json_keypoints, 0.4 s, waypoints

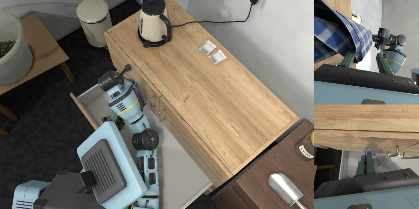R 763 -78 528, 47 -26 -84, -47 -88 1, 4. L 657 -43 422, 61 -29 74, -67 32 67, 58. Camera 121 -319 1767, 39 7 -92, 12 -99 -2
{"right": {"points": [705.7, -47.0, 629.4, 768.2, -67.4, 528.3, 757.2, -88.3, 528.5]}, "left": {"points": [584.0, -9.0, 333.0, 631.0, -31.0, 448.0, 683.3, -55.9, 395.2]}}

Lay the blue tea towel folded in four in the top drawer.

{"right": {"points": [705.6, -46.8, 629.7, 768.5, -66.4, 528.6, 756.6, -88.9, 528.7]}, "left": {"points": [590.2, 3.3, 333.0, 636.7, -17.7, 448.5, 689.5, -42.4, 396.1]}}
